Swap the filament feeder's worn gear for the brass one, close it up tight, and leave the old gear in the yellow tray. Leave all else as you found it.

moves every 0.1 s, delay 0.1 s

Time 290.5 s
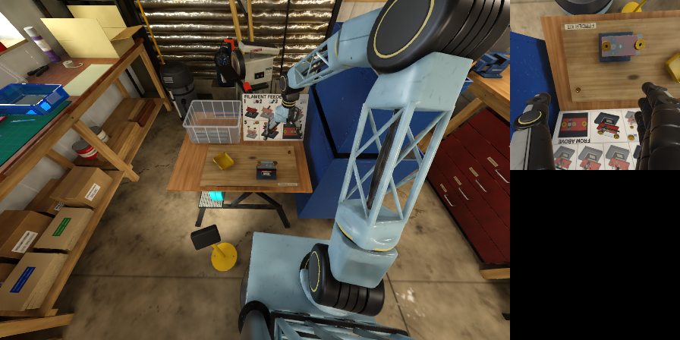C555 R540656419500600500401500510152t500408676i530590678m500590678r470590678e567521328

hold
R499500497500508500500t500503500i500497500m500497500r500497500
R498501494500520500500t500507500i500493500m500493500r500493500
R497502490500531500500t500510500i500490500m500490500r500490500
R496502488500539500500t500510499i500490499m500490499r500490499
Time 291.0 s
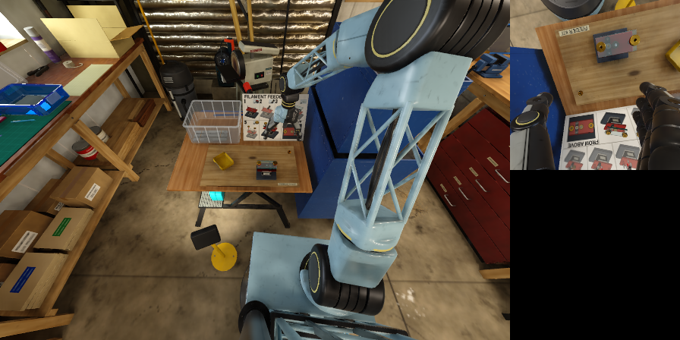C555 R540657418500600500404500529148t500413677i530584679m500584679r470584679e565520327

R496502487500543500500t500509499i500490499m500490499r500490499
R495503487500544500500t500507500i500490500m500490500r500490500
R496504488500544500500t500507500i500490500m500490500r500490500
R496503487499543500500t500507500i500489500m500489500r500489500
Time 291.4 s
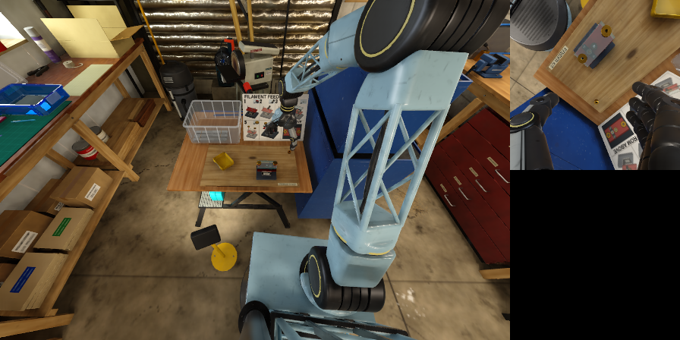C555 R538658412500600500441500581125t500423676i530571678m500571678r470571678e558517324

R496502487500543500500t500507500i500489500m500489500r500489500
R495503486500544500500t500508499i500489500m500489500r500489500
R495503486500544500500t500508499i500489500m500489500r500489500
R495503487500543500500t500509499i500489500m500489500r500489500
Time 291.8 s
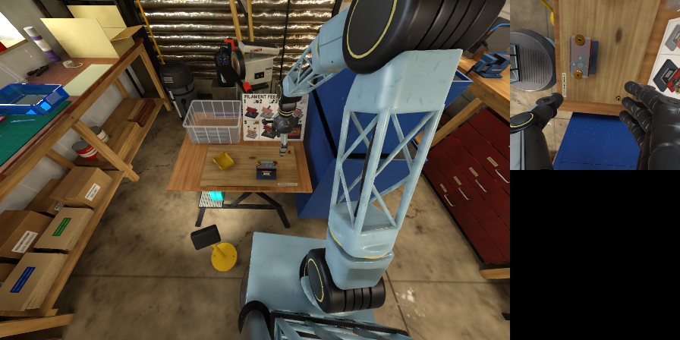C555 R536659406500600500504500600102t500432676i530558678m500558678r470558678e551515320

R495503489500543500500t500509500i500489500m500489500r500489500
R495505489499544500500t500510500i500489500m500489500r500489500
R496505490499544500500t500511500i500488500m500488500r500488500
R497506491500543499500t500510500i500488500m500488500r500488500
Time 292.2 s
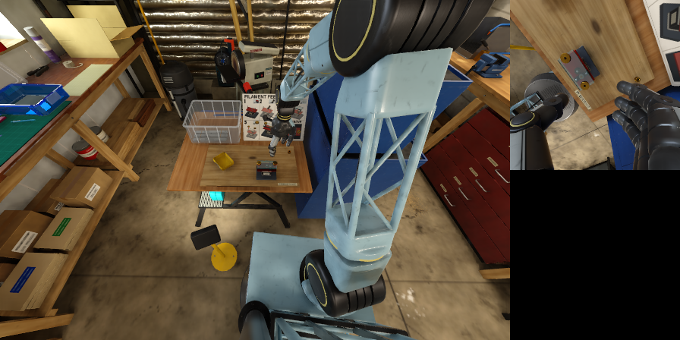C555 R534661402500600500564500577079t500442676i530544678m500544678r470544678e545514317

R497506491500543499500t500510500i500488500m500488500r500488500
R496506492500544500500t500511500i500490500m500490500r500490500
R497507493500544500500t500512500i500495500m500495500r500495500
R498508494500544500500t500512500i500497500m500497500r500497500
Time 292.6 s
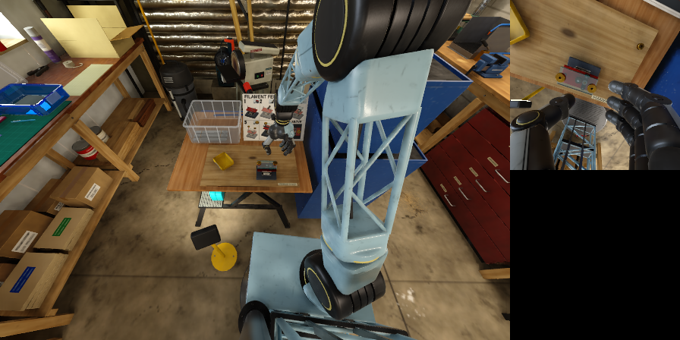C555 R532664398500600500598500522053t500454676i530531678m500531678r470531678e538514315

R498509495500544500500t500512500
R498510495500543499500t500504500i500497500m500497500r500497500
R499511496500543499500t500515496i500490498m500490498r500490498
R499512497500544500500t500502500i500499500m500499500r500499500
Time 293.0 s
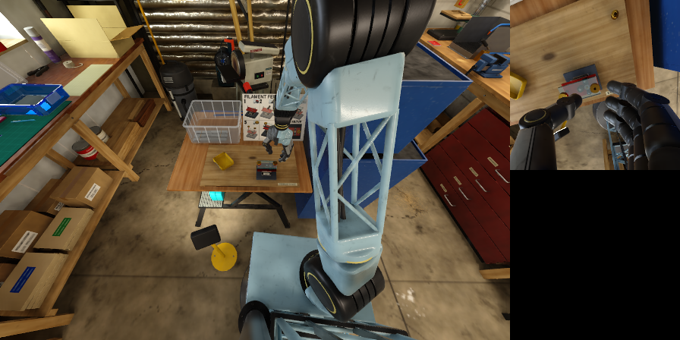C555 R531668396500600500591500457040t500465676i530528678m500528678r470528678e531516315

R500512498500544500500
R500512498500543500500t500499502i500505501m500505501r500505501
R500510499500537500500
R500508500500528499500t500501500
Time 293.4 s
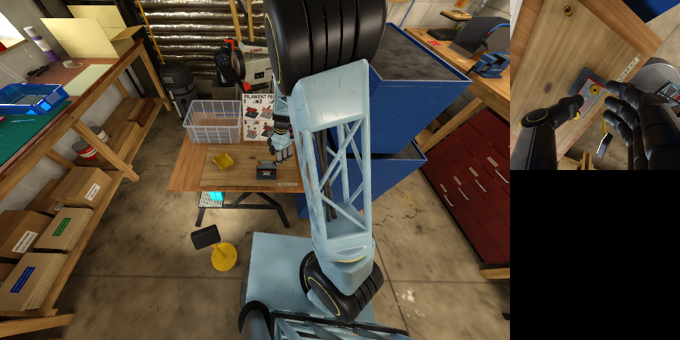C555 R531673395500600500546500411036t500468676i530528678m500528678r470528678e523519316

R500505500500516499500
R500502499500506500500
hold
hold
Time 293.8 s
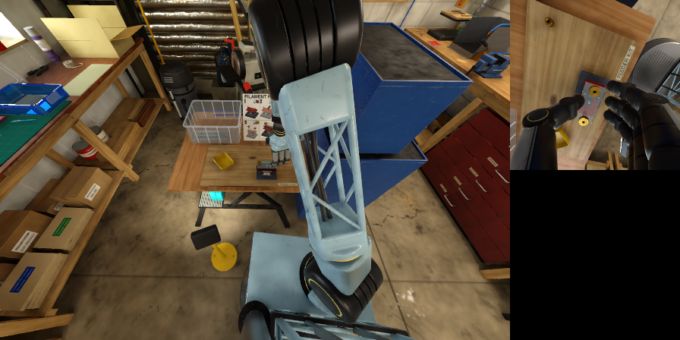C555 R531675395500600499527499404036t500469676i530528678m500528678r470528678e519521317

R499501500
R500504500
R501508500
R501511501
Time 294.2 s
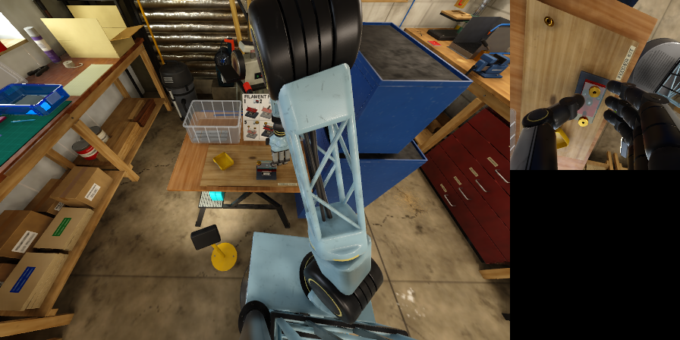C555 R531676395500600500527500404036t500469676i530528678m500528678r470528678e518521318

R502512501
R502512500
R500510499
R499508499
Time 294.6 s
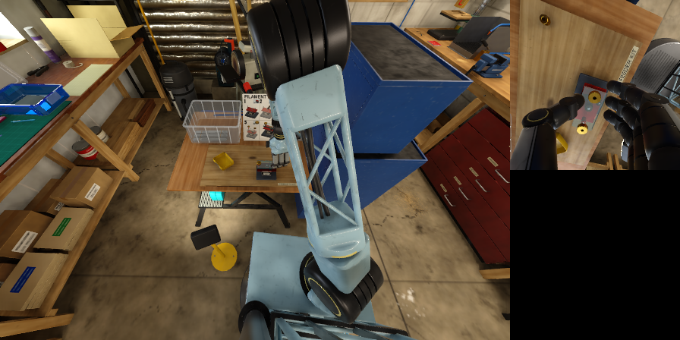C555 R532681395500600499527499404036t500469676i530528678m500528678r470528678e518524321

R500506499
R501505500
R500503500t500501500i500498500m500498500r500498500
R500502500t500505500i500495500m500495500r500495500
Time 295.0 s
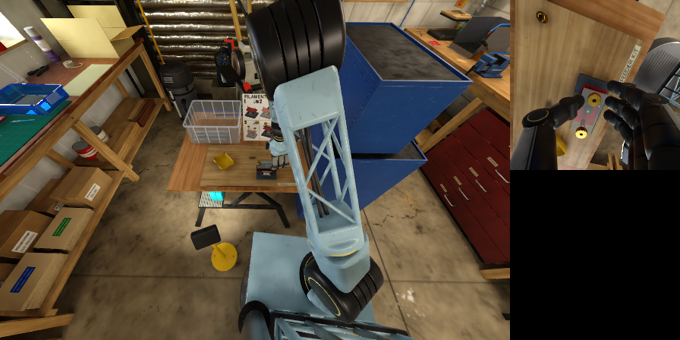C555 R532684395500600499527499404036t500469676i530528678m500528678r470528678e517525323

hold
Rt500505500i500495500m500495500r500495500
Rt500505500i500495500m500495500r500495500
Rt500505500i500496500m500496500r500496500
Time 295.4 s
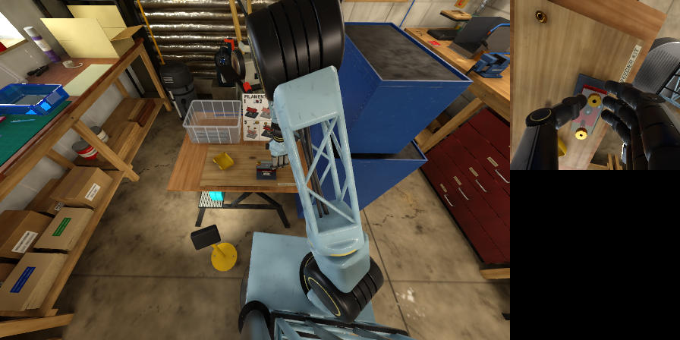C555 R532684395500600499527500404025t500474676i530523678m500523678r470523678e517525323

Rt500501500i500499500m500499500r500499500
Rt500506498i500498499m500497499r500498499
Rt500511496i500495498m500494498r500495498
Rt500514495i500494498m500493498r500494498
R500499500500496500500t500512495m500493497
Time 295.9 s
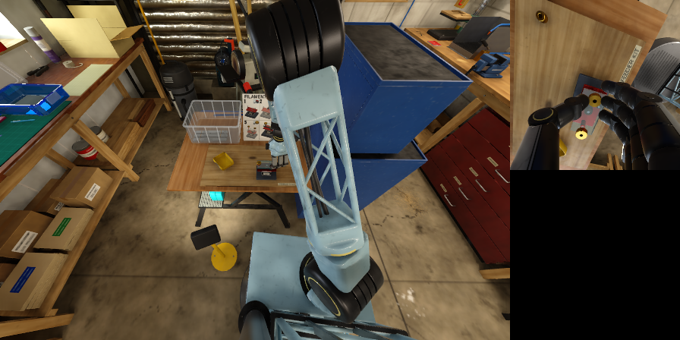C555 R532684395500600500527500404019t500478675i530517677m500521678r470517677e517525323

R500499499500478500500t500512495i500496499m500490497r500496499
R501500498500459500500t500510497
R501500498500450500500t500507498i500499500m500491497r500499500
R500500498500448500500t500503500i500502501m500493498r500502501
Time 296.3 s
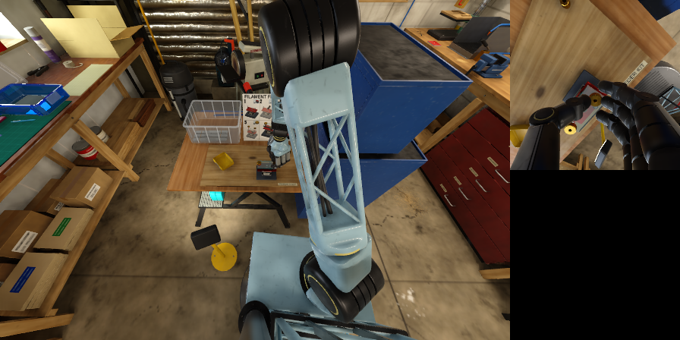C555 R532683395500600500555500417016t500481674i530513676m500521678r470513676e521524324

R500501499500447500500t500500501i500504502m500495499r500504502
R501501499499447500500
R501501499499447500500t500501500m500496499
R501502499500448500500
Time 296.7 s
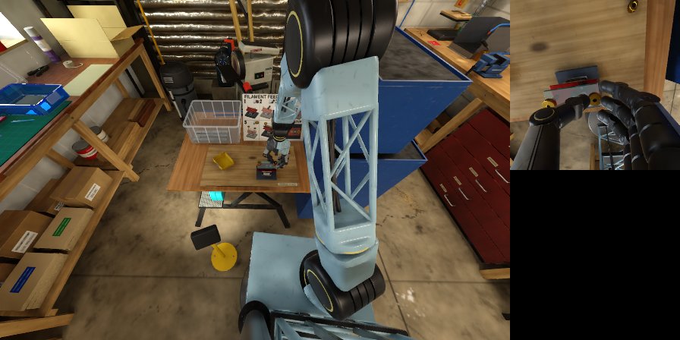C555 R531683395500600500599500489017t500479675i530516677m500520678r470516677e531522325

R501502499500448500500m500497499
R501502499499447500500
R501502499499447500500i500501500r500501500
R501502499500448501500
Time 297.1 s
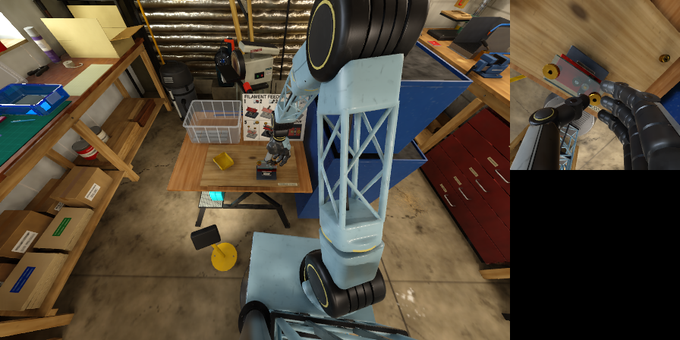C555 R532683395501600500579500562018t500479675i530517678m500520678r470517678e540521327

R501502499500448501500t500501500
R501502500500447500500t500502500e527502507
R501502500500447500500m500496499
R502502500500448500500t500502499
